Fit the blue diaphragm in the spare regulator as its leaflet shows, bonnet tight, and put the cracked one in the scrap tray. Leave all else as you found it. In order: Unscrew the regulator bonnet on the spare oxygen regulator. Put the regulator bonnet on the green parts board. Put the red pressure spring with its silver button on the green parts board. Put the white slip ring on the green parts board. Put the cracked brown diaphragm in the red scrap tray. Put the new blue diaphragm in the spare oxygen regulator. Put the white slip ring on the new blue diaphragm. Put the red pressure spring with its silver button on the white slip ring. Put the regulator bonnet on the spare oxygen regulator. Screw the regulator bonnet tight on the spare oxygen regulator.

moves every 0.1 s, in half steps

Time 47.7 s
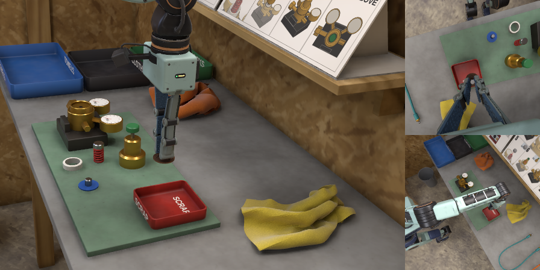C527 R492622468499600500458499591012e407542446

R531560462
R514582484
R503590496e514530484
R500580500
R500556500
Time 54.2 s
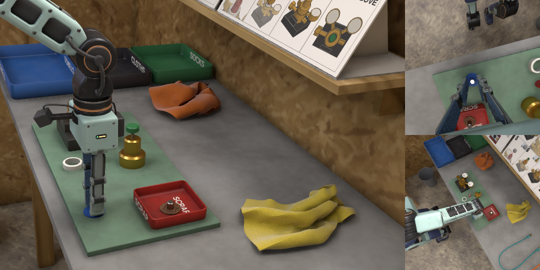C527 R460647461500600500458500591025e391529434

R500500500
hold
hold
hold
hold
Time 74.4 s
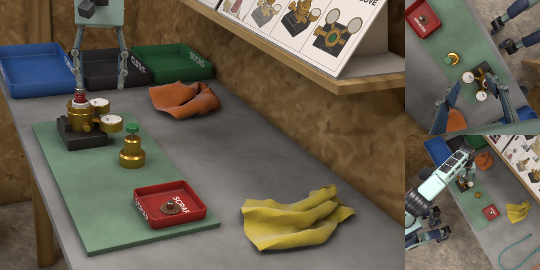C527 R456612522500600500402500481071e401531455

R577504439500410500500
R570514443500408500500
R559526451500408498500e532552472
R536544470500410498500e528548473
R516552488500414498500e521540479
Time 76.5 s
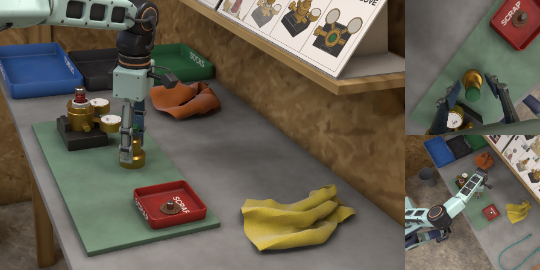C527 R473643509500600500481500402070e415557445

R500530500
hold
R500504500
hold
R500500500500500500473
hold
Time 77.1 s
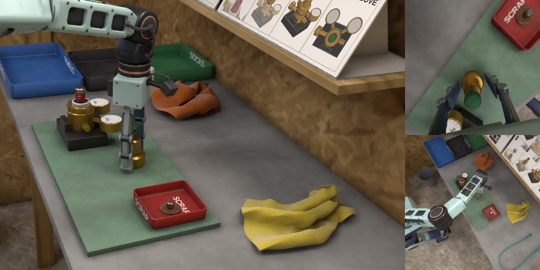C527 R473647508500600500481500402070e416558445

hold
hold
hold
hold
hold
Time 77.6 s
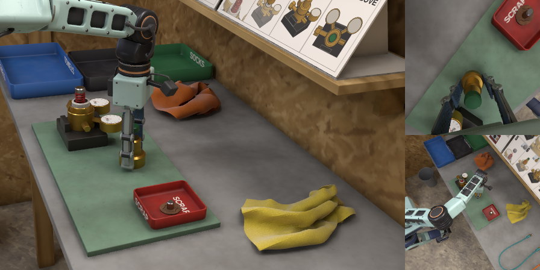C527 R473647508500600500481500402055e416558445

hold
R500484500500494500500
R500466500500486500500
R500446500500476500500
R500434500500468500500
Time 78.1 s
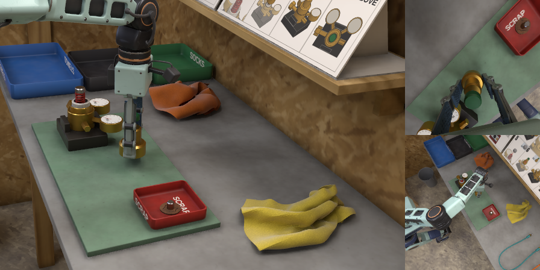C527 R473639509500600500494500400055e415556445

R500430498500466500500e490484497
R500430500500464500500
R498432502500466500500
R493432507500466500500
R482438516500464500500
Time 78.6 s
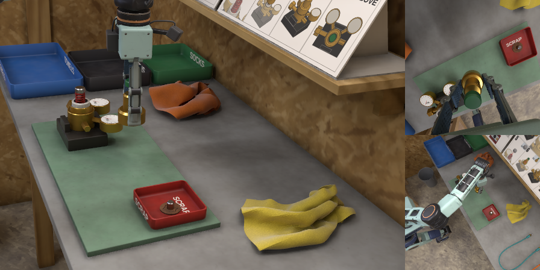C527 R472621509500600500527500404055e412550445

R473448525500464500500
R461458533500464500500e495488507
R455472536500466502500
R450484540500466502500
R448490542500466500500
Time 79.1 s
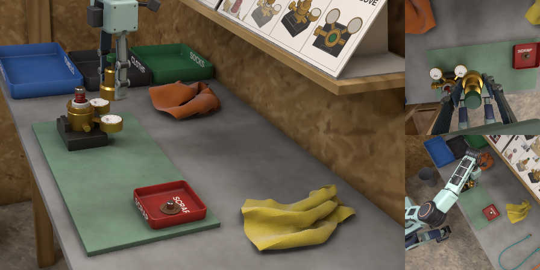C527 R460613519500600499558499418055e410546447

R448494542500466500500
R448496544502466502500
R448500544502466502500
R450500542500466500500e506504513
R452502540500466500500
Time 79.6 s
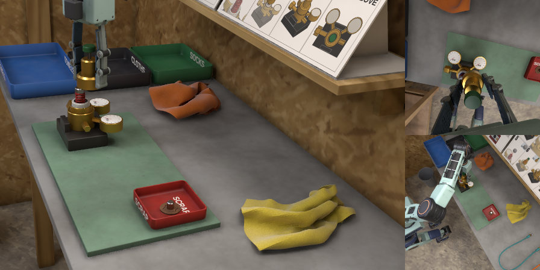C527 R446612531501600499581499441055e410545450

R457506537502466502500
R473508523502476502500
R489508509500486500500
hold
hold
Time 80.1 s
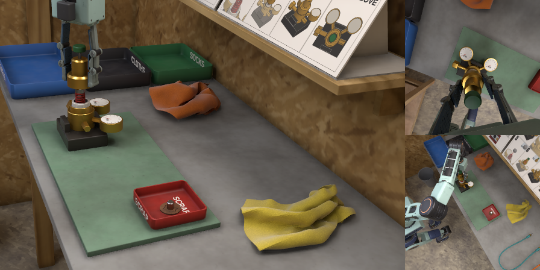C527 R441614535500600500589500455055e412546452

hold
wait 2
R498512498
R498530498
R498544498
R500550500
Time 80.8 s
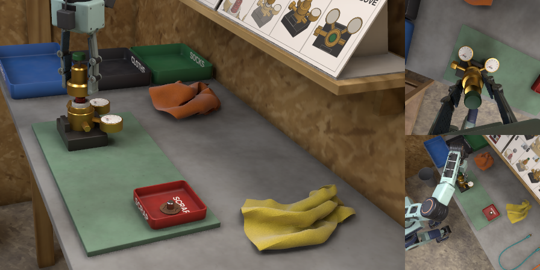C527 R441620535500600500589500455055e413548452

R500542500
R500526500e509518495
R498516500e507514495
R500512500e503506496
hold
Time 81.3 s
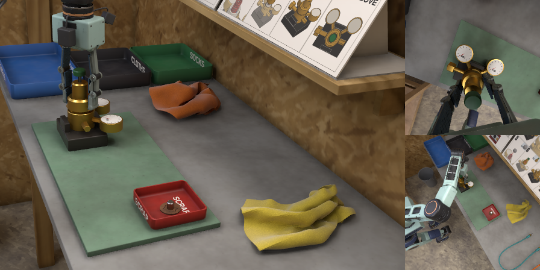C527 R441628535500600500589500455055e415552451

hold
R498500498500522500500
R498500498500550500500
R498500500500578500500
R498500500500598500500e485472510
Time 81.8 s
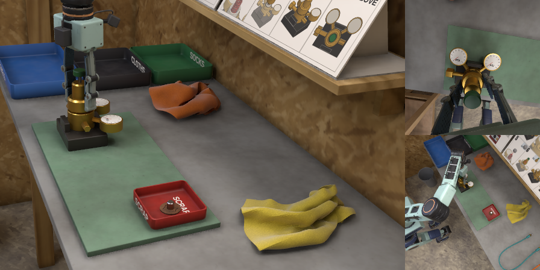C527 R441628535500600500569500427055e413548452

R498500500500606500500
R498500500498608502500
R498500500498610502500e482468516
R498500500498610500500
R498500500498608500500
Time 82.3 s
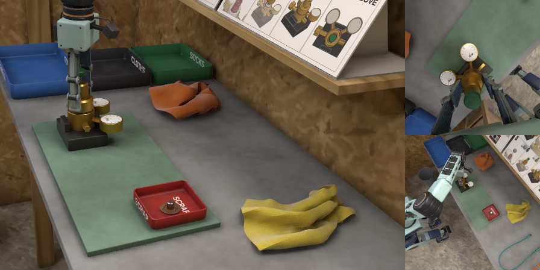C527 R441628535500600500473500404055e407539456

R498500500498608500500e477468521
R498500500498608502500
R498500500498608502500
R498500500498610502500e478472527
R498500500498610502500
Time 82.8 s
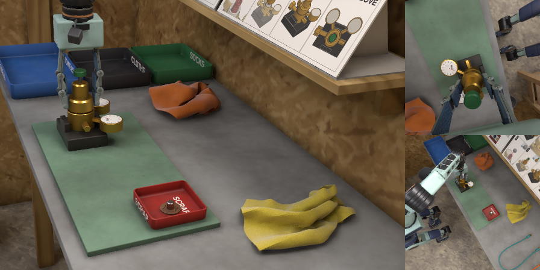C527 R441628535501600501404501473055e401530461

R498500500498610502500
R498500500498610502500e480482528
R498498500497610504500
R498498500499608504500
R498498500500608502500
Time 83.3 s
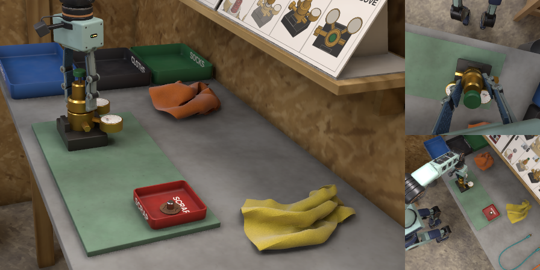C527 R441628535501600500428501569055e394524469

R498498500500610502500e483486524
R498498500500610502500
R498498500500608502500
R498498500500610502500
R498498500500608500500e483490522
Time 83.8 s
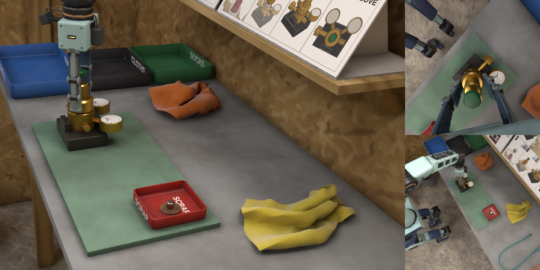C527 R441628535500600500523500597055e388520476

R496498499500608500500
R496498499498610500500
R498498500498610500500
R498498500498610500500e487496521
R498498500498608502500
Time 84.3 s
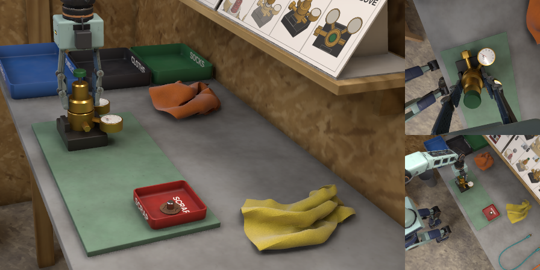C527 R441628535501600500595499530055e384518482

R498498500498610502500
R498498502498610502500
R498498502498602502500
R498496502500564502500
hold
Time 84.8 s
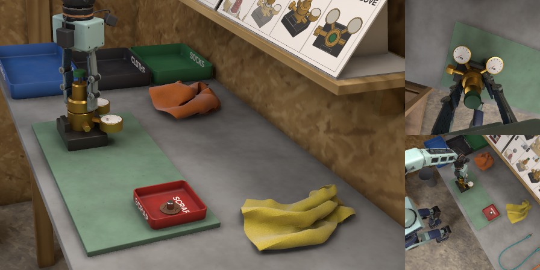C527 R441628535500600500583500444055e380517487

hold
hold
R500498500500500500500
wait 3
R498500500500500500515
R498500500500500500511
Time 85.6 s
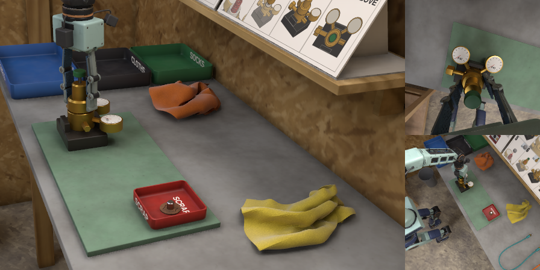C527 R441628535500600500582500443060e380517488

hold
hold
R500500500500490500500
R500500500500468500500
R500500500500444502500
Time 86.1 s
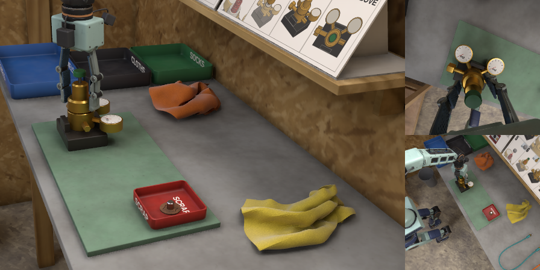C527 R441628535500600500590500457066e380517487

R500500500500416502500
R500500500502398500500
R500498500502392500500
R500500500502390500500e518506474
R500500500500392500500
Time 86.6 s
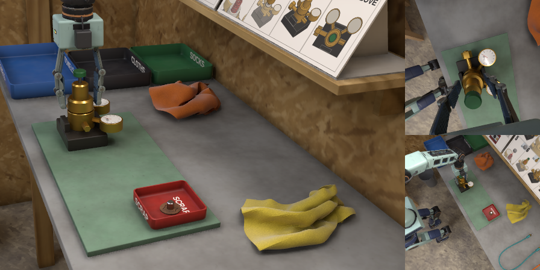C527 R441628535500600500591500541066e384518482

R500500498500392500500
R500500500502390500500
R500500500502390500500e522510473
R500500500500390500500
R500500500500392500500
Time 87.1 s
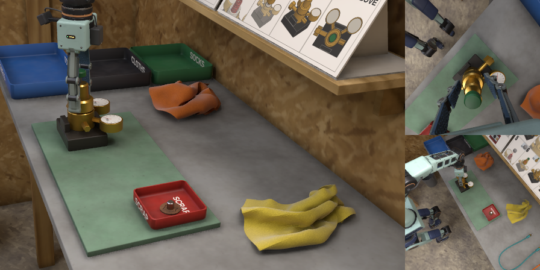C527 R441628535501600500511500599066e388520476

R500500500500392502500
R500500500500392502500e526516473
R500502502502392500500
R500502500502390500500
R500500500500390500500
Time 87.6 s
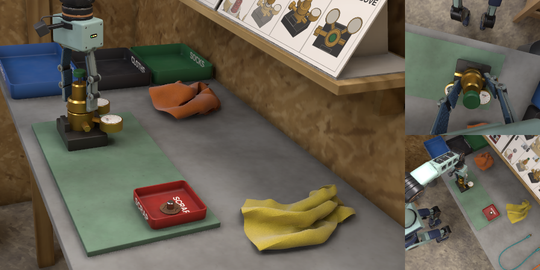C527 R441628535500600500414500552066e394524469

R502500500500390500500e526524473
R500500500502392500500
R500500500502390500500
R500500500500392500500
R500500500500394500500e527530477
